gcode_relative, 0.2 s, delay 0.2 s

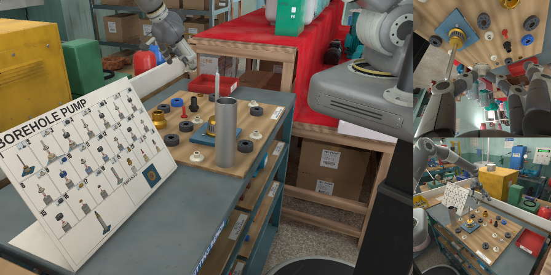R 586 174 261, -6 -53 -84, 98 -20 6, 15, tips 0 -20 176, 30 95 176, 0 17 177, -30 95 176. Base. Camera -238 860 546, 65 -60 -47, -68 -73 0

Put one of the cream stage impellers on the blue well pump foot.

G91 G1 X-33.1 Y-9.4 Z12.4 A0.0 B0.0 C-11.9 S0.2
